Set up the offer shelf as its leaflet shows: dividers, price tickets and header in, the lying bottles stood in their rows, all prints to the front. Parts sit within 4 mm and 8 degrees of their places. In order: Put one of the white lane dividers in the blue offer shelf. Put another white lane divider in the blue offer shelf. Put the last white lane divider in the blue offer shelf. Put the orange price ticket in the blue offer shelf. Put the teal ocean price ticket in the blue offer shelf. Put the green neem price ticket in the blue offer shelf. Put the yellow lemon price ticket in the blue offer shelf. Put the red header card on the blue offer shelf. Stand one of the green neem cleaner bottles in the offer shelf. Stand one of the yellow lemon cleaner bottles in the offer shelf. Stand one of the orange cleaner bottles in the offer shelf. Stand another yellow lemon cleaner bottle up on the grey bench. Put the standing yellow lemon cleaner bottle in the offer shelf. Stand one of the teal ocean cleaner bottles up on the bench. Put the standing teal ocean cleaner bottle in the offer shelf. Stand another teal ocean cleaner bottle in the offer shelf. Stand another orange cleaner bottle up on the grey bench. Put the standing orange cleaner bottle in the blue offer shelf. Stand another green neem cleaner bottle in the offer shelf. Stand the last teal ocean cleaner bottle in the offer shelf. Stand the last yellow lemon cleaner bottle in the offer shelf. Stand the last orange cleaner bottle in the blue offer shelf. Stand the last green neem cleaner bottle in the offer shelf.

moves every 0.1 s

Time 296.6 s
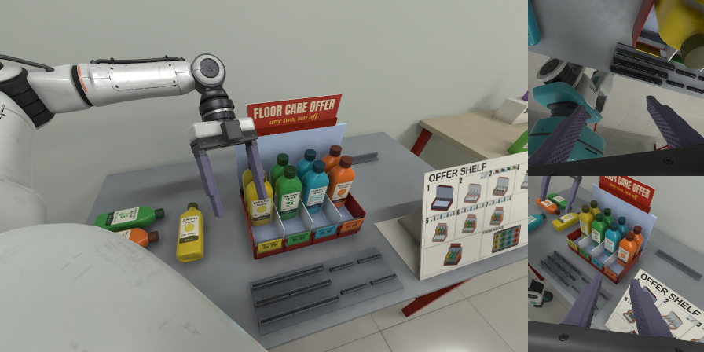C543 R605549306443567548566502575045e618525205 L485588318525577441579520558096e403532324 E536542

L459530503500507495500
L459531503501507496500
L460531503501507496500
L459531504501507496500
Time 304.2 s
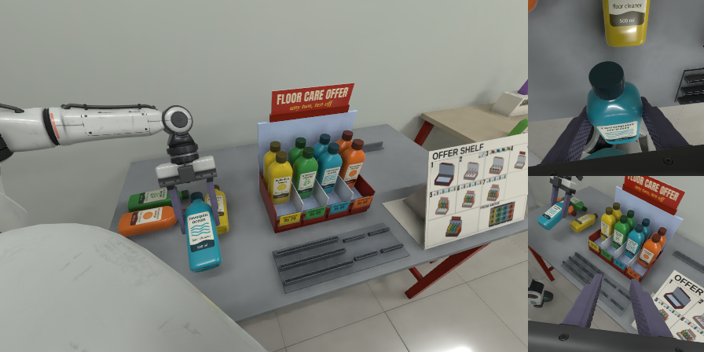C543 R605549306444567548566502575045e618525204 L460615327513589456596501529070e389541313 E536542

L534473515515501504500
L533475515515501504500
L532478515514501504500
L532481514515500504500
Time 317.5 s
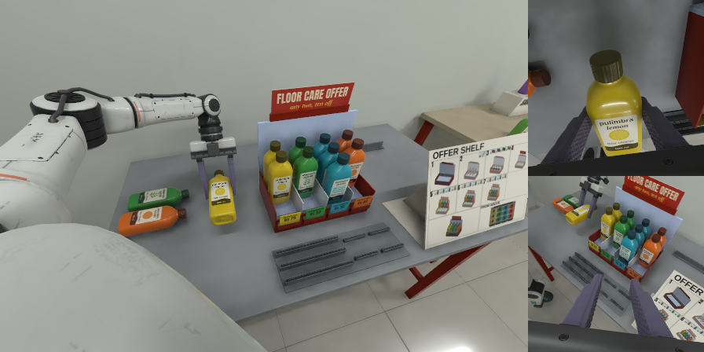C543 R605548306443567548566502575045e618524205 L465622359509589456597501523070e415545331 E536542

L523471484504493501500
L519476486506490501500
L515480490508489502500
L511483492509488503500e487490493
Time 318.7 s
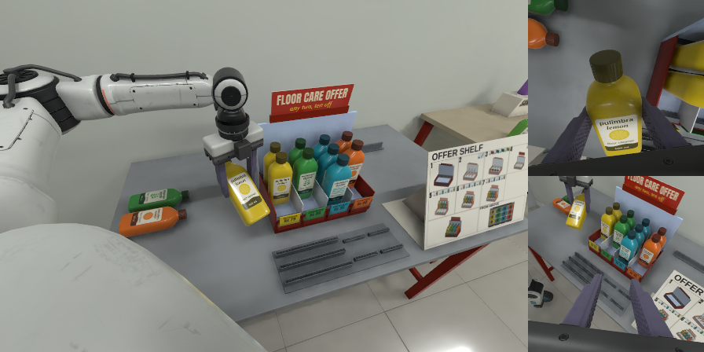C543 R605550306443567548566502575045e618525204 L481603349496600505580500560070e409536328 E536542

L511487495511498509500e525488511
L511488496512500509500
L512488496512502509500
L512488496512504509500
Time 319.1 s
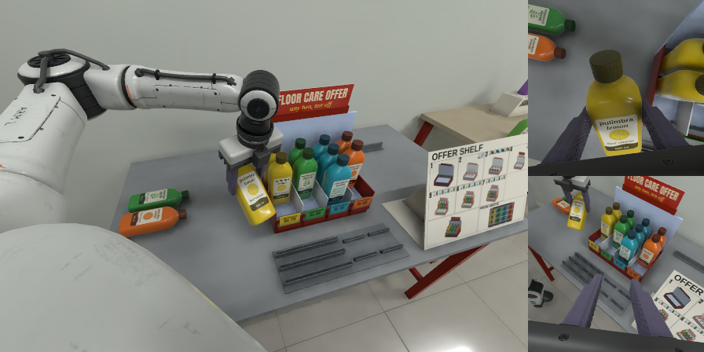C543 R605550306444567548566502575045e618525204 L486599348482595524581500559070e421531332 E536542

L512488496512505508500
L511489496511507508500e529489505
L511490496511508507500e530484502
L512489497512508506500e530480500
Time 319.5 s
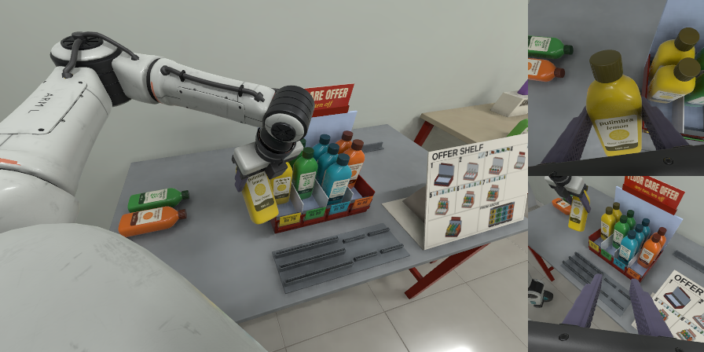C543 R605550306443567548566502575045e618525204 L491594346475587543586500550070e434526335 E536542

L512489498512508506500e530479498
L512491500511508506500e530480496
L513493502511509506500
L514495504512509506500
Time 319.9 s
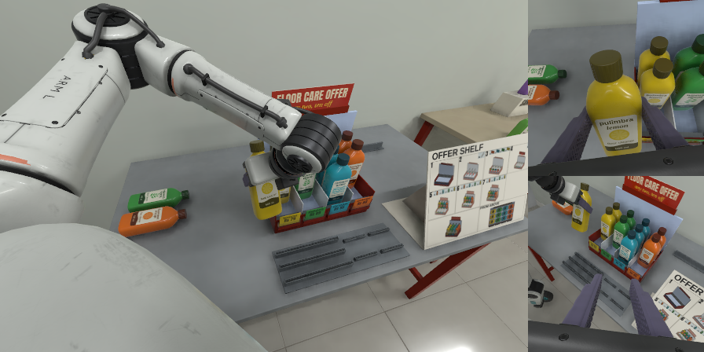C543 R605549306443567548566502575045e618525204 L497591347474574561592500539070e446518334 E536542

L515498506512509505500
L517499509513508504500
L519499511513507504500e531500495
L521499512513505504500
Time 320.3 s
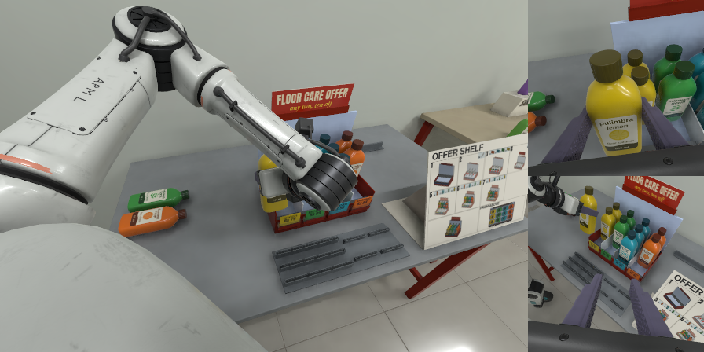C543 R605549306444567548566502575045e618525204 L504591351477559578596500528070e459518333 E536542

L522500513512502504500
L521502514509501503500
L518502514506501501500
L512501510504500500500
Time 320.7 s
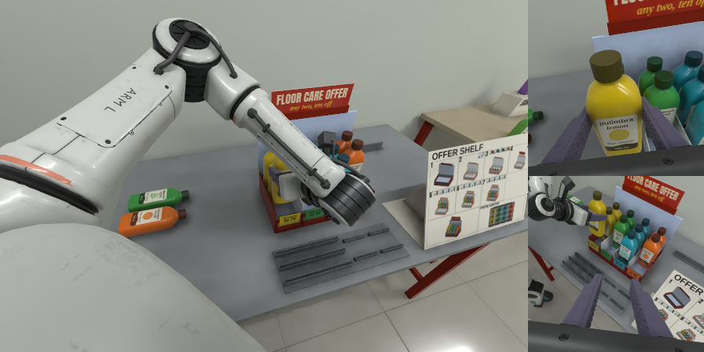C543 R605549306444567548566502575045e618525204 L513592358476548584596500527070e470522331 E536542

L506501505
L503500502
hold
hold
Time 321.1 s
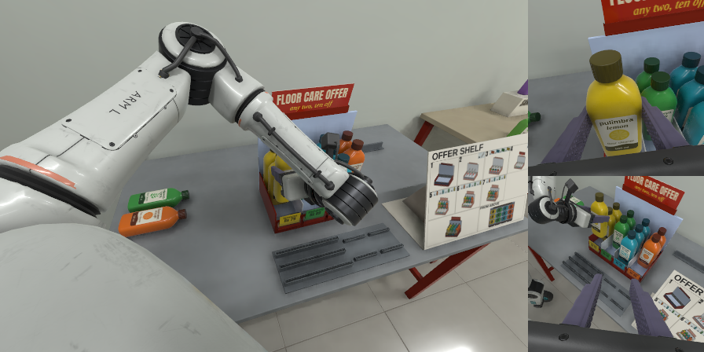C543 R605549306443567548566502575045e618525204 L514593359476547585596500527070e472523330 E536542

L500502502501501500500
L500508504e502502500
L499518504501501501500
L499525503
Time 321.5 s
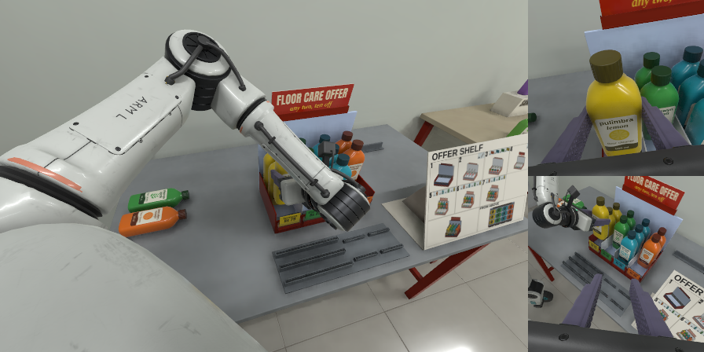C543 R605550306443567548566502575045e618525204 L514599360477546586597501526070e473525331 E536542

L499530502
L499529501e507518500
L500525500
L500519499
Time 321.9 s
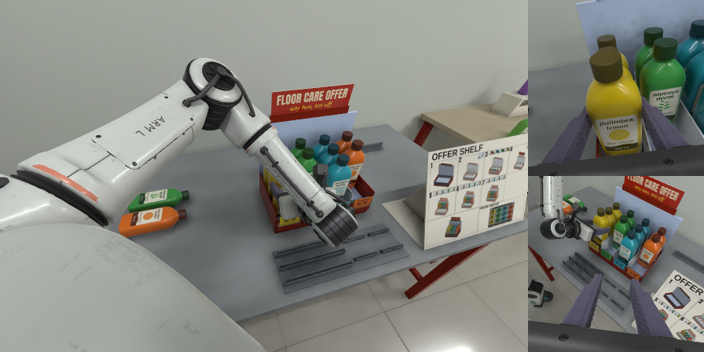C543 R605550306444567548566502575045e618525204 L514611361477546586597501526070e476533331 E536542

L500512499
L500506500
hold
hold
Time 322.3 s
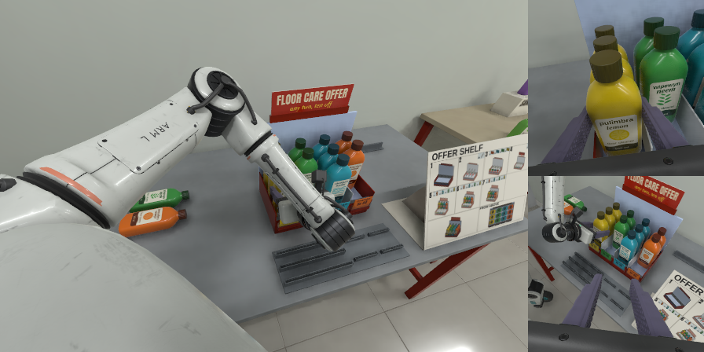C543 R605550306443567548566502575045e618525204 L513614361477546586597501526070e477536331 E536542

hold
hold
L499499498500500499500
L499500497
L500501498
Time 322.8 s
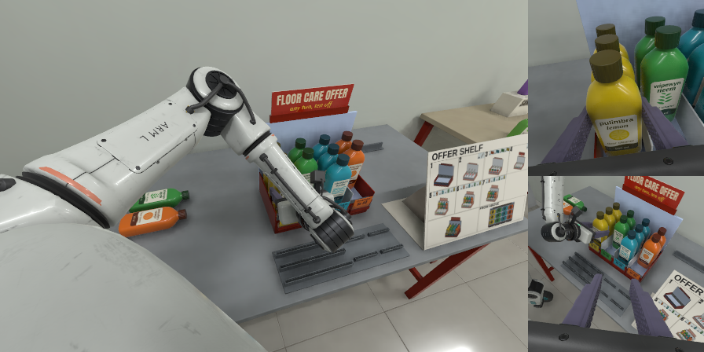C543 R605550306443567548566502575045e618525204 L513615360478547585597500526070e476536331 E536542

L500501499
L500500500
hold
L500499500
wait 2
L500499501
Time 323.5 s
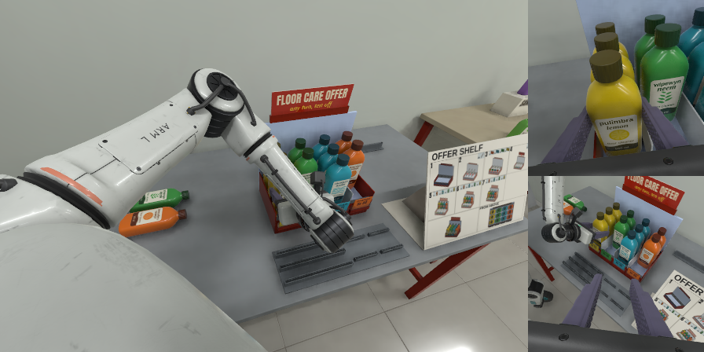C543 R605550306443567548566502575045e618525204 L513615360477547585597500526070e477537331 E536542

hold
hold
L500499500
hold
hold
L500500500500500500520
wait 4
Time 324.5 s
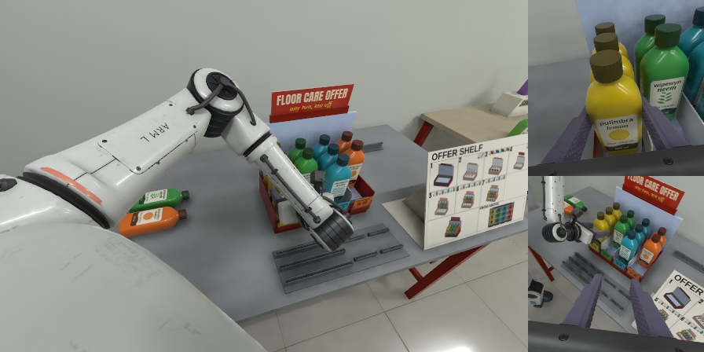C543 R605550306443567548566502575045e618525204 L513615361477547585597500526070e476537331 E536542

hold
L499500500
hold
L500500500
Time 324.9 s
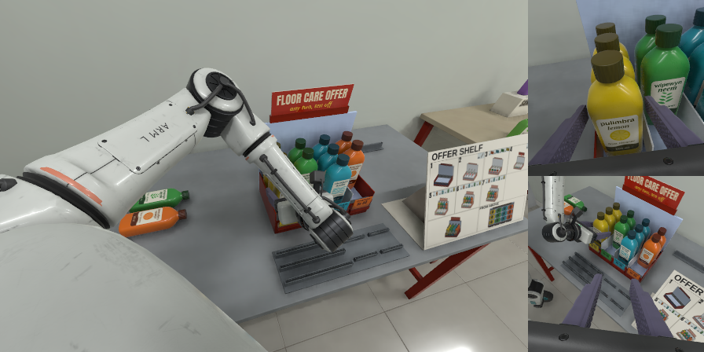C543 R605550306443567548566502575045e618525204 L513615361477547585597500526090e476537331 E536542

hold
hold
L501499496498500500500
L503497491496500499500e499492500
L505494484492500497500
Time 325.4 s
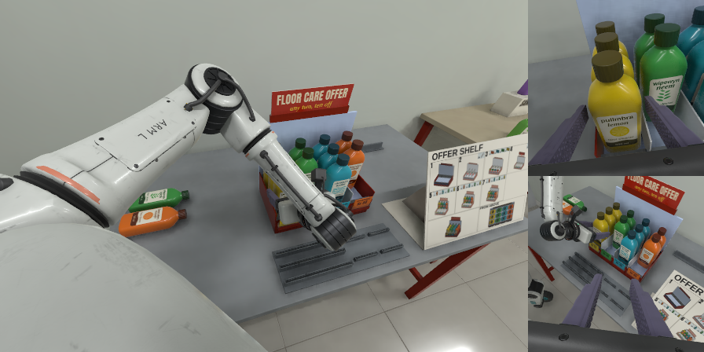C543 R605550306443567548566502575045e618525204 L514614358478551583597500526090e476535331 E536542

L507492476488500497500
L508489470485500496500
L506488467484500496500
L493489469483502499500e478485505
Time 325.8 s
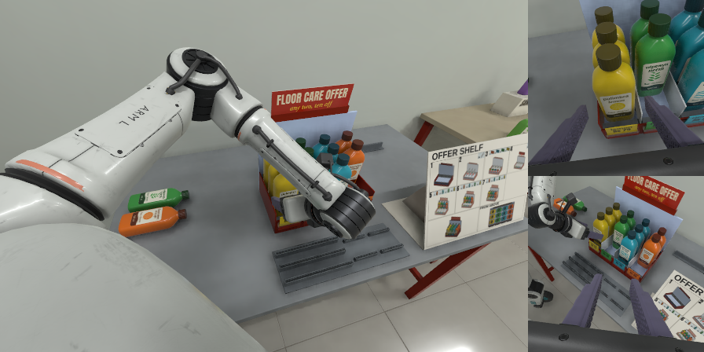C543 R605549306443567548566502575045e618525204 L516609345482569570597500525090e471530332 E536542

L477493473483505501500
L467496481485508503500
L464499488486510505460
L466503494486511505460
